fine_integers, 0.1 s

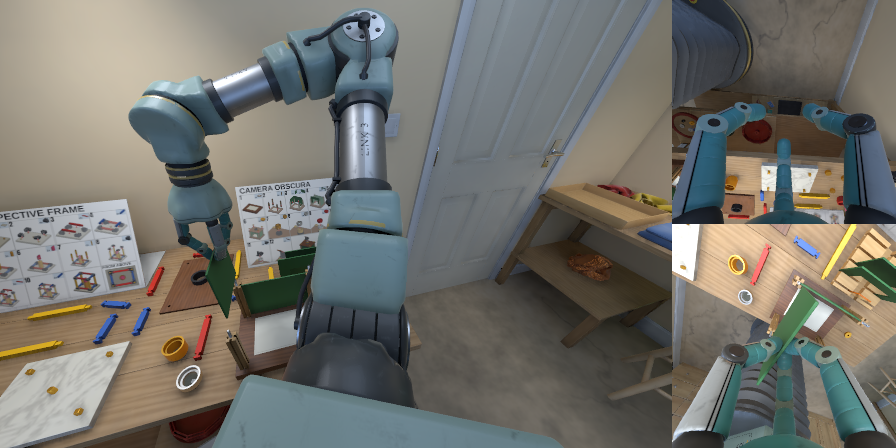R 327 -369 323, 3 4 -100, -92 -40 -4, 1, tips 0 -10 147, 5 5 146, -6 5 146. L 482 171 182, 0 0 -100, 50 87 0, 49, tips 0 33 147, 28 -16 146, -28 -16 147. Base. Head -80 35. Camera 41 -87 621, 14 -81 -57, -98 -17 0
32696,-36911,32337,-25854,16903,16,93,0,-1042,14664,526,460,14587,-648,466,14550,48185,17133,18192,8083,30356,-23,4925,0,3296,14671,2787,-1613,14645,-2832,-1637,14652,0,0,0,-13956,6101

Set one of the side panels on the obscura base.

33253,-37009,31501,-25732,16369,782,0,0,154,14026,-480,-437,13884,482,-303,13870,48166,17119,18209,8083,30364,-29,4914,0,3392,14667,2757,-1581,14582,-2837,-1648,14647,6,5,-4,-13947,6102
